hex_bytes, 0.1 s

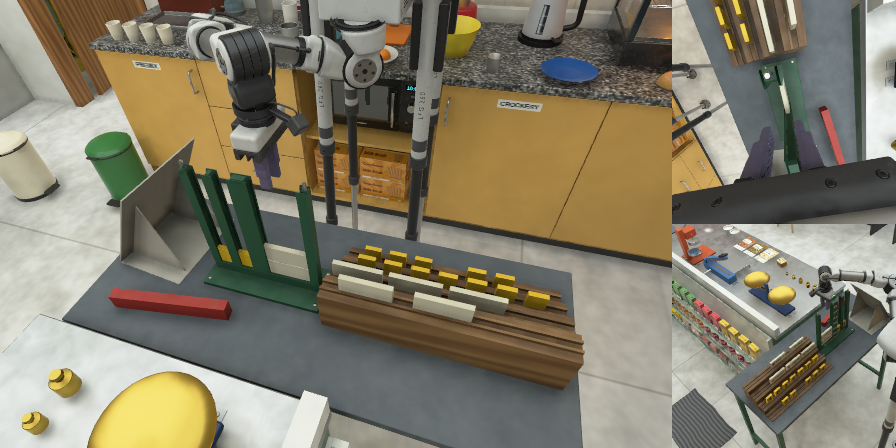R -147 469 593, 0 100 0, -32 0 -95, 26. Base. Camera 803, -4 71 70, 100 6 0

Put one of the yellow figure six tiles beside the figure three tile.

8008017C7800800800C3D800800800
